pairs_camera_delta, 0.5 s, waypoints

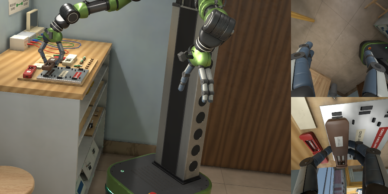R -439 -168 2008, -9 99 12, 100 9 -1, 36, tips 0 -26 145, 12 27 147, -12 27 146. L 156 -16 1392, -13 97 21, -48 -25 84, 126, tips 0 75 145, 12 -74 147, -12 -74 147. Base. Camera 1413, 10 -94 -33

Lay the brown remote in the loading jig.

R: position x=-1 y=+6 z=+2 rotation rx=-0.1 ry=+0.0 rz=+0.0 grip=-15 thumb thumb_x=+0 thumb_y=+15 thumb_z=-5 index index_x=+0 index_y=-13 index_z=-3 middle middle_x=+0 middle_y=-12 middle_z=-4 | L: position x=+0 y=+0 z=+0 rotation rx=-0.1 ry=+0.0 rz=+0.0 | base forward=+0 left=+0 turn_left=+0.0
